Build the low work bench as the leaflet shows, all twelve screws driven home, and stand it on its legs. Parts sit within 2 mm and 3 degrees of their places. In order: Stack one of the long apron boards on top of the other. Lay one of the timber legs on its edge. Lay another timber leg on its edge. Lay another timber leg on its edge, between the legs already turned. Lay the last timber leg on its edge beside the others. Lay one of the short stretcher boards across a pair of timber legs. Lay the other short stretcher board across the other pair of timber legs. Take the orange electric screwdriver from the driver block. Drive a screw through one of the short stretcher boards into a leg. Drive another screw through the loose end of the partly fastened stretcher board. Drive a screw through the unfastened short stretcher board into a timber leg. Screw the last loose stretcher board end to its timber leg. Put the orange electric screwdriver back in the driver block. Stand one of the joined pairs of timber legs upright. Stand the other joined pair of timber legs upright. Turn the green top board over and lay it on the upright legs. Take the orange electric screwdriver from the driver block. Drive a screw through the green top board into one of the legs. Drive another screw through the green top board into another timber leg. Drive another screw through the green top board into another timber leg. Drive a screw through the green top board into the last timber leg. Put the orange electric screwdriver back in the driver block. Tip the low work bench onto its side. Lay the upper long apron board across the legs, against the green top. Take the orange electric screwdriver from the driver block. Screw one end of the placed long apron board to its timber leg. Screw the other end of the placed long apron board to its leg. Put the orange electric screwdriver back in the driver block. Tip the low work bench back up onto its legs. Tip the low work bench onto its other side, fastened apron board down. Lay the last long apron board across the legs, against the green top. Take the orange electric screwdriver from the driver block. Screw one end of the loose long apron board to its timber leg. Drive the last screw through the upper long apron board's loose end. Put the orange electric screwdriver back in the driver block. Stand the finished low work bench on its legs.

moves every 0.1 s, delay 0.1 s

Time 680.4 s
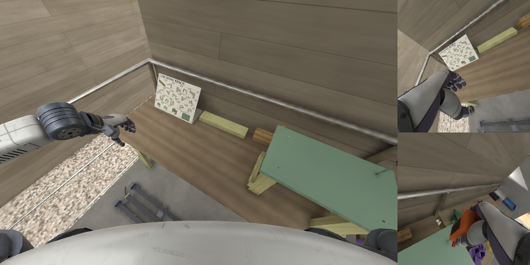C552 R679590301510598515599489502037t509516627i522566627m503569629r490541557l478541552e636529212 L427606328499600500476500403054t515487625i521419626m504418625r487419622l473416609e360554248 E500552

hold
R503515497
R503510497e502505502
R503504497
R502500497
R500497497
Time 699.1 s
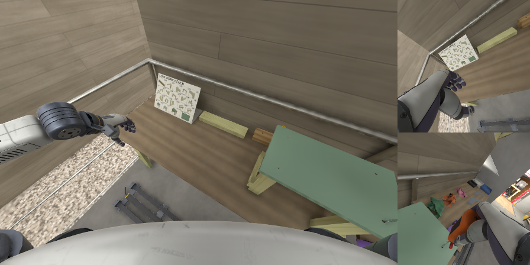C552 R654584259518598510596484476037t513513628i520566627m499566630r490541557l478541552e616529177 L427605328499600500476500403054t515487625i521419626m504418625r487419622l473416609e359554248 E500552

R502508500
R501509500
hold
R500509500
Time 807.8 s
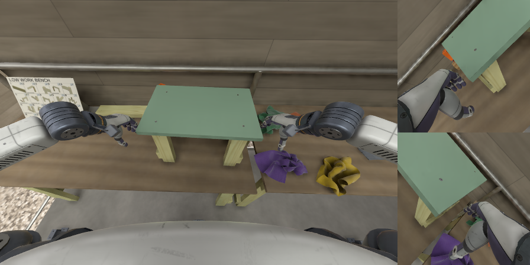C552 R571605328501600501474499597096t515488623i522605624m504606625r487607622l472603603e639554247 L430604327499600500475500403054t515487625i521419626m504418625r487419622l473416609e360560249 E500552

Le503518499
L500500500e504520499
Le506524500
Le507526500
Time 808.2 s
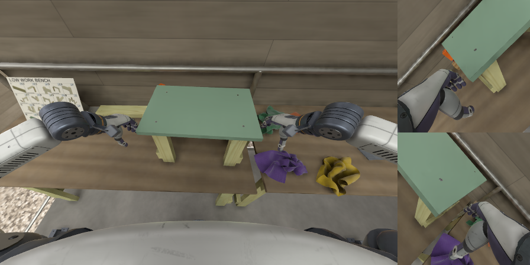C552 R571605328501600501474499597096t515488623i522605624m504606625r487607622l472603603e639554247 L430604327499600500475500403054t515487625i521419626m504418625r487419622l473416609e361567249 E500552

Le509529500
Le507521500
Re499504500
hold
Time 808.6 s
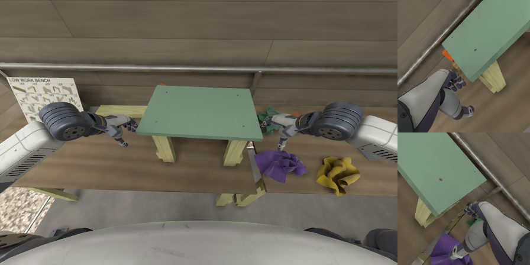C552 R571605328501600501474499597096t515488623i522605624m504606625r487607622l472603603e639554247 L430604327499600500475500403054t515487625i521419626m504418625r487419622l473416609e364577249 E500552

Re499509499
hold
Re499511499
Re499513499
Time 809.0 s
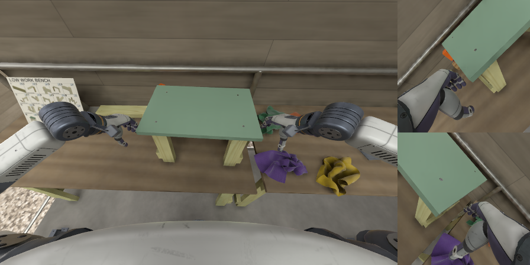C552 R571605328501600501474499597096t515488623i522605624m504606625r487607622l472603603e639557247 L430604327499600500475500403054t515487625i521419626m504418625r487419622l473416609e364578249 E500552

Re498515499
Re498515499
Re497518499
Re496522499
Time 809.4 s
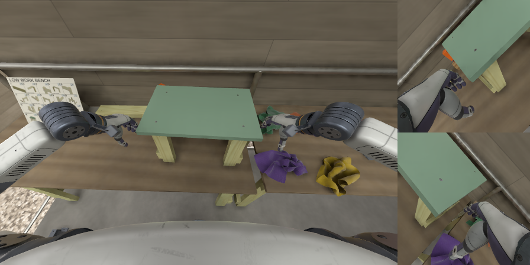C552 R571605328501600501474499597096t515488623i522605624m504606625r487607622l472603603e638562246 L430604327499600500475500403054t515487625i521419626m504418625r487419622l473416609e364578249 E500552

Re494526500
Re492531500
Re489535501
Re486538501
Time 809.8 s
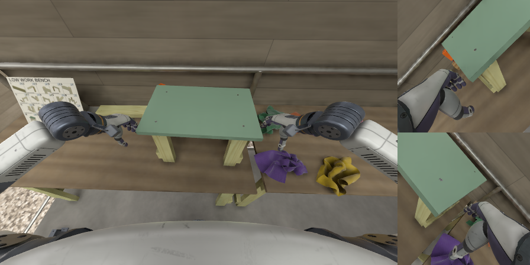C552 R571605328500600501474499597096t515488623i522605624m504606625r487607622l472603603e636572246 L430604327499600500475500403054t515487625i521419626m504418625r487419622l473416609e364578249 E500552

R500500500500500501500t500515501i499485501m500489500r500489500l500492504e487533500 L499500500500500499500t500504500i500496500m500497500r500496500l500497500
R501500500500501504500t500516501i499483501m500487500r500488500l500490505e491519497 L498500501499500496500
R501499501499501508500t500514500i500486500m500488500r500489500l500490505 L497499502498499491500m500497500l500497500
R501499501498502514500t500505500i500494500m500489500r500488500 L496498504497498486500
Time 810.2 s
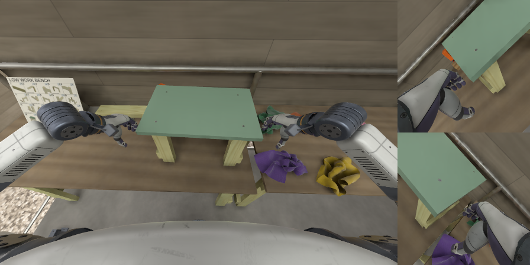C552 R571605328498600501475499597079t515500624i521592625m504597625r487597622l473596607e632584246 L430604327501600500475500403059t515490625i521416626m504416625r487416622l473413609e364577248 E500552

R502499501498503520500t500505500i500496500m500495500r500495500l500496501 L495499505497498481500
R503500500498504524500m500495500r500495500l500496501 L493499506496498476500e495492478
R503499500497505527500t500508500i500496500m500499500r500497500 L492499506496497473500e499502478
R503499500497505528500t500501500i500500501m500498500 L491499508495497472500e504517482
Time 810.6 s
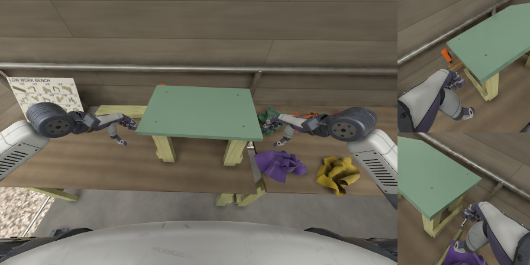C552 R571604328469595499480495598063t515508624i521585625m504587625r488588622l472588609e630588239 L429603329531595495478502402061t515491625i521415626m504415625r487415622l473412609e361573241 E500552

R503499501497505528500i500501500r500499500 L492500508495497472500
R502500501497504527500i500501500 L493500508495497473500
R501501501497504528500 L495501507495497473500e518540493
R498502501497505528500 L499502507496497472500e523544496
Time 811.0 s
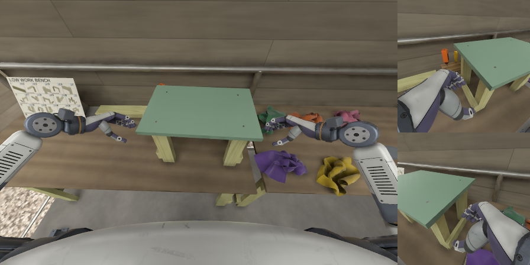C552 R571602328434575498489493599061t515509624i521585625m504586625r488586622l472588609e624599231 L427602332565576491483503401061t515491625i521415626m504415625r487415622l473412609e365582235 E500552

R495504502497505528500 L504504506495497472500e524541498
R490506502497504528500 L508505506495497473500
R487507502498504527500 L512507506495498473500
R483508501497505527500 L516509505495497472500
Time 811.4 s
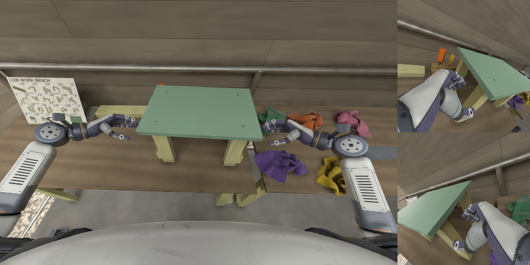C552 R567603329410544500498494600061t515509624i521585625m504586625r488586622l472588609e613611227 L430603334589545490488502401061t515491625i521415626m504415625r487415622l473412609e374598234 E500552

R483509500497505526500 L517510504496497474500
R484508500498504524500 L516510504496498477500
R488507500498503519500 L513508505497498482500
R491505500499502513500 L510506504497499487500
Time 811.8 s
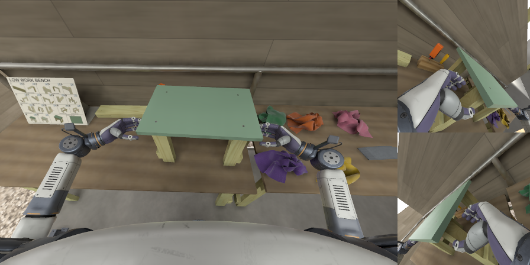C552 R562604329401514505505498600061t515509624i521585625m504586625r488586622l472588609e598621224 L436605336599514491491500400061t515491625i521415626m504415625r487415622l473412609e386612234 E500552

R495504500499501508500 L507503502499499492500
hold
hold
hold
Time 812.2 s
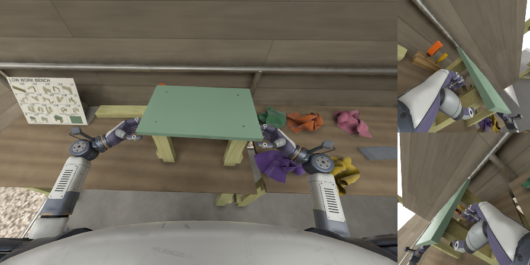C552 R559606329400501507507500600061t515509624i521585625m504586625r488586622l472588609e592624222 L439606337600501493493499400061t515491625i521415626m504415625r487415622l473412609e392617234 E500552

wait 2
R495500500 L504500500
R489500500 L510500500
R483500501 L517500498
R479499502 L521499497
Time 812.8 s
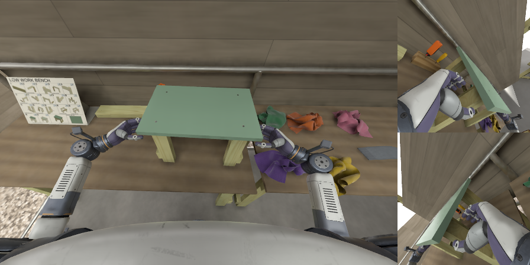C552 R557606329400501506506500600061t515509624i521585625m504586625r488586622l472588609e592624222 L441606337600501493493499400061t515491625i521415626m504415625r487415622l473412609e392617234 E500552

R477499502 L524499497
R477499501 L525500497
R478500501 L523500498
R479500501 L521500499
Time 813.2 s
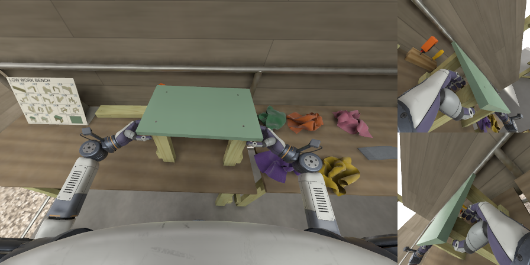C552 R548605330400501506506500600061t515509624i521585625m504586625r488586622l472588609e589626223 L450606336600501493493499400061t515491625i521415626m504415625r487415622l473412609e395619234 E500552

R483500501 L516500500
R488500501 L511501500
R494500501 L505500500
hold
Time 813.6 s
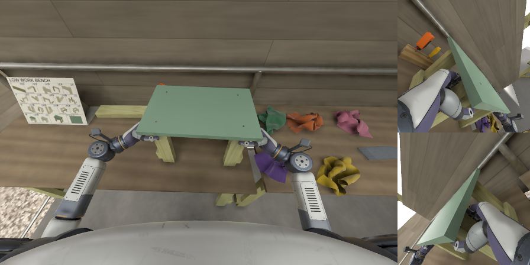C552 R541605330400501507507500600061t515509624i521585625m504586625r488586622l472588609e586627223 L457606336600501493493499400061t515491625i521415626m504415625r487415622l473412609e397620234 E500552

hold
R500500500
hold
Lt502485500i500515500m500515500
Lt503471500i502510502m499510503
Lt505460493i501521496m500520494
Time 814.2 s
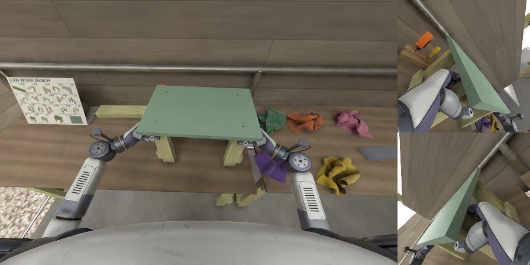C552 R541605331400501507507500600061t515509624i521585625m504586625r488586622l472588609e586627223 L457606336600501493493499400055t516488625i521419626m504418625r487415622l473412609e397620234 E500552

Lt506456482i500503499m500520493
Lt506454476i499514499
Li499516500m501520493
Li499519498m501521492
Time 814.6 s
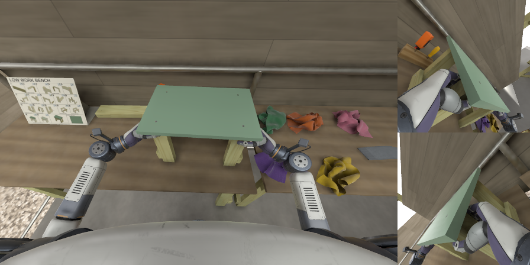C552 R541605331400501507507500600061t515509624i521585625m504586625r488586622l472588609e586627223 L457606336600501492492499400032t518470625i522423626m503424626r487415622l473412609e397620234 E500552

Lt506458478
L500500502499500500500
Li499518497
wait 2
Rt502516500i500485500m500486500
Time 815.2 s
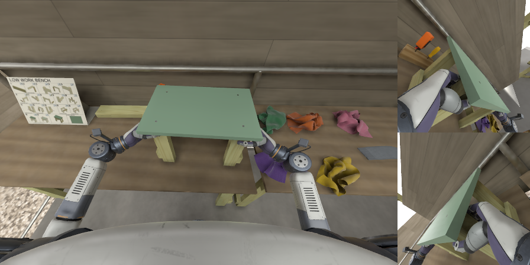C552 R541605331400501507507500600061t515509624i521585625m504586625r488586622l472588609e586627223 L457606336600501493493499400031t518470625i522424628m503424626r487415622l473412609e397620234 E500552

Rt503528500i502490502m499490503
Rt505539493i501479496m500480494
Rt506544482i500479495m500480493
Rt506545477m501480492
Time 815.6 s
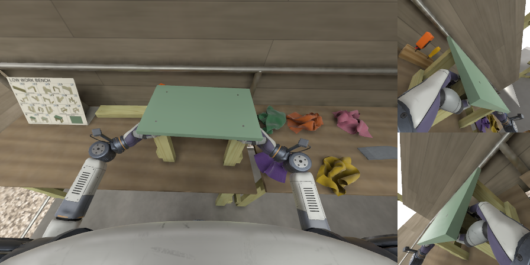C552 R541605331400501506506500600032t518526625i522574626m504574625r488586622l472588609e586627223 L457606336600501493493499400031t518470625i522424628m503424626r487415622l473412609e397620234 E500552

Rt506545477i500479494m501481492
Rm501480492
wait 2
R500497505499501501500 L501497504498500500500
R500494508497501501500 L502494507496500500500
R499488513494500501500 L504488512493500500500
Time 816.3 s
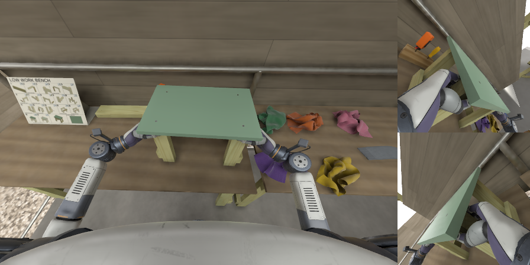C552 R541605331400501506506501600031t519527625i525574626m504574625r488586622l472588609e586627224 L457606336600501493493499400031t518470625i522424628m503424626r487415622l473412609e397620234 E500552

R498483516492500500500 L506483515491500501500e480485521
R497479519489500501500 L508479517489500501500e476480525
R496476517488500501500 L509477515488501501500
R496475513487500501500 L509476510487501500500
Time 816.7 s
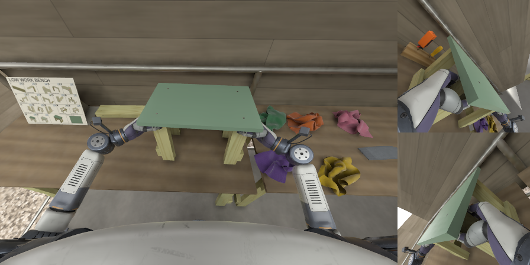C552 R541601335400501507507509599031t518528625i525574626m504575625r488586622l472588609e593625230 L458601341600501494494490401031t517469625i522423628m503423626r487415622l473412609e390615240 E500552

R497475508487499501500 L508476505486501500500
R497475502487499502500 L508476499486501500500
R497476499487499502500 L507477496487501500500
R497478497487499502500 L507480495486500500500
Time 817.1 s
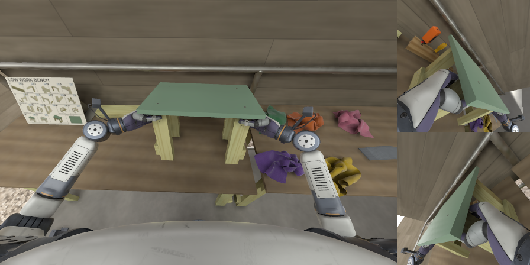C552 R542593341400502506507530595031t516530624i525576626m504577625r488586622l472588609e601620238 L459593346600501494495469405032t515467624i522421628m503421626r487415622l473412609e382606247 E500552

R497480496488498501500e511490517 L507483494486500500500
R497483496487498501500e510490516 L507485493486501500500
R496484495487498502500e510489515 L507487492487501500500
R496487494487499502500e511489513 L506489491487501500500
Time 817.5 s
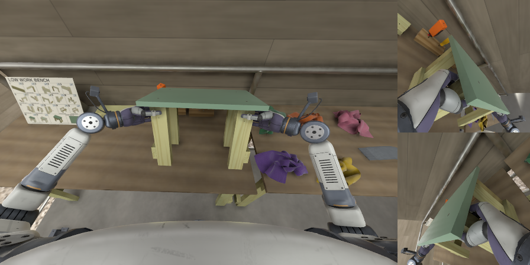C552 R542588342400502505506548588029t516533623i525576626m504577625r488586622l472588609e607615244 L460588345600501495497452413031t516467624i522421628m503420626r487415622l473412609e376598252 E500552

R496489493488499502500 L506491490486500500500
R496490494488498501500 L506492490486500499500
R496491495487498502500 L505492492486501499500
R495492499487498502500 L505494496486501499500
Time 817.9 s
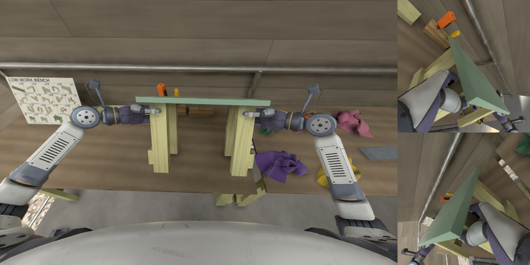C552 R543586341400502504505564577029t517534623i525577626m504578625r488586622l472588609e611611248 L460586344600502497498436423031t516467624i522420628m503420626r487415622l473412609e373592254 E500552

R495494503487499501500 L505494500486500499500
R495494510489499501500m503472492 L505493506488500499500
R496498516489499502500 L505496513489501499500
R496502523489499502500t497532481m502479493 L505501521489501499500
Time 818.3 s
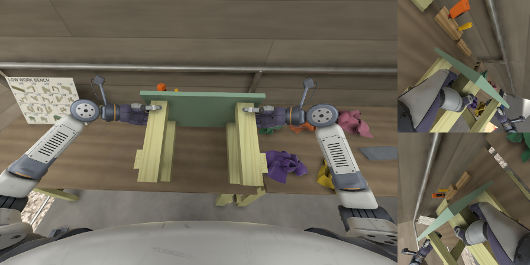C552 R543587343400502503504578562025t527540621i523584626m502576625r487585622l472588609e613607255 L460587345600501497499421439028t528463623i520416628m502424625r487416622l473412609e373590259 E500552

R497505527490499502500 L505506526489500499500
R496508527490499502500t499536479 L506509526489500499500
R497509525490500502500i497470494 L507510525490500499500
R496512523490500502500t504532479 L507510523490501499500
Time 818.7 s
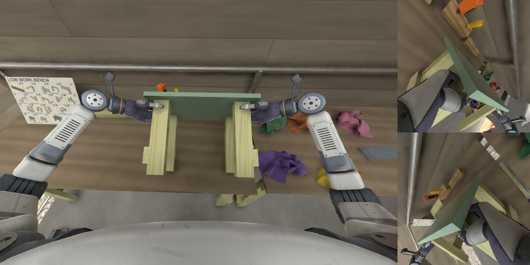C552 R543592354400502501502588548025t520541621i526581626m503581625r487586622l472589609e611604265 L460593355600501497500412453031t518463623i522416628m502417626r487414622l473411609e379591268 E500552

R495514524490500502500 L507511525490500499500
R495513527490500502500 L506510528489500498500
R495513527489500502500 L506510528489500498500
R495513526489500502500t501532480 L506510527490500499500
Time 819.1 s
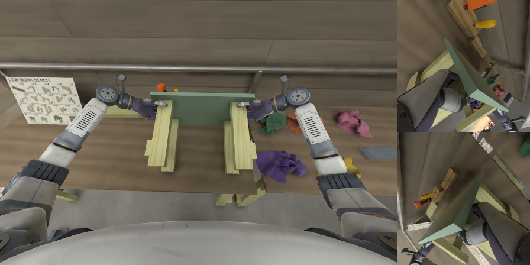C552 R544600365400502502503594533026t523541620i525583626m503581626r487586622l472588609e605603276 L461601366600501497500405468031t519463623i522416628m502418626r487414622l473412609e387593280 E500552

R495512523490500502500 L506509524491500499500
R496510520492500502500 L505507519492500499500
R497507517493500502500 L505505515493500499500
R497504512495500501500 L504502512495500499500
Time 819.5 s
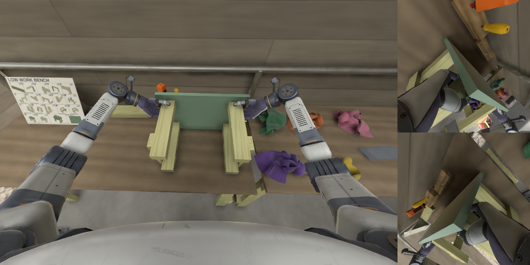C552 R544608376400502502502598518028t523540621i525583626m503582626r487586622l472588609e598599286 L461609377600501496500401483031t519463623i522416628m502418626r487414622l473412609e396591290 E500552

R497505509496500501500t502535478i497472494 L503504510495499499500
R497505508496500501500m501475493 L503505509496499499500
R498506508t503538477i497474495 L502505508
Ri497475495m501476493 Li499521497
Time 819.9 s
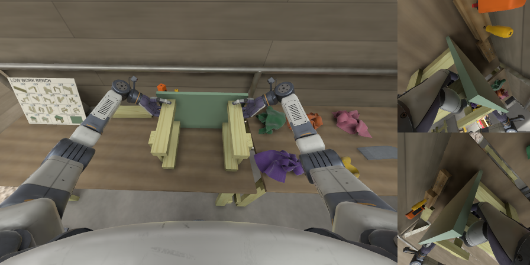C551 R544610381400501501501599513030t521535622i525581626m503580626r487586622l472588609e595597294 L461610382600500497499401488031t517466624i522419628m503420626r487414622l473412609e401590297 E500552

Rt505539477m502477493 Lt507460478m501523493
hold
L503503504498500500500
hold
hold
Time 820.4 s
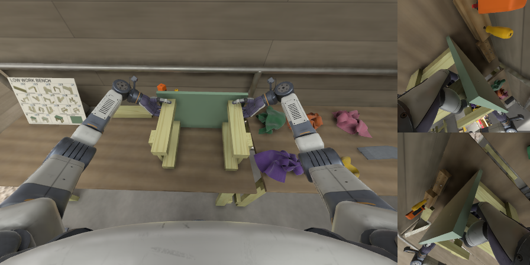C551 R544610382400500501500599512031t521534623i525580626m503580626r487586622l472588609e595596294 L461610383600500497499401489031t517467624i522420628m503421626r487414622l473412609e402589298 E500552

Rt503532484i498482497m501483495 Lt506468485i499515498m501518495
Rt501512496i499494499m500494499 Lt502489497i500505500m500506499
Rt500499500i500501500m500501500r500501500l500501500 Lt500501500i500499500m500499500r500499500l500499500
Rt500498500i501503500m500503500r500504500 Lt500503500i500497500m500497500r500496500l500498499
Rt501497500i501506500m500506500r500506500l500504499 Lt501503500i500494499m500495500r500494500l500495498
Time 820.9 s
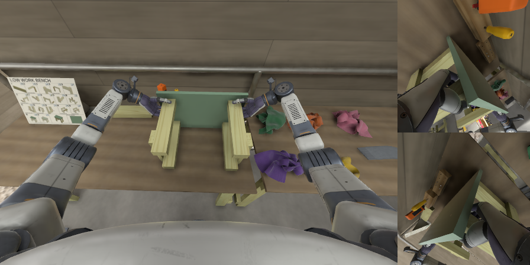C552 R544610382400500502500599512035t520530623i525580626m503580626r487586622l472589609e595596294 L461610382600500497499401490035t516470624i522420628m502420626r487414622l473411609e402589298 E500552

Rt498480501i499512500m501511500r500511500l500510496 L500502501t500520500i499488497m501485500r500487500l500491496
R502501499t497476500i497506500m501506500r500506500l500506498 L497500499t500524499i499493498m501488500r500488500l500489495
R506500497t496481500i496499500m501499500r500499500l500501500 L493499497t499519499i499499498m501496499r500495500l499492497
R512500494t497495500i497495500r500494500l500495502 L487500495t499506500i499504500m501505500r500503500l498494498
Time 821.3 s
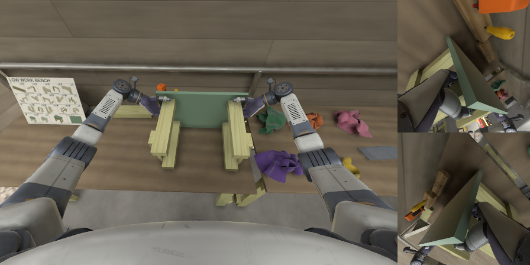C552 R544611381400500502501599511065t518509624i523590626m504589626r487596622l472596607e594596293 L461611382600500497499400490067t516491624i522410626m503406626r487400622l474405607e402589297 E500552

R517500492t498502500m500497499r500492500l500494502 L482501493t500499500m501508500r500508500l499499500
R524499491r500493500l500495501 L475501493i500502500r500509500l499503501
R528498490500499500500 L472500492501501500500t500498500r500509500l500505502
R529497490502497498500l499500500 L472498492503502502500i500501500r500506500l500506503
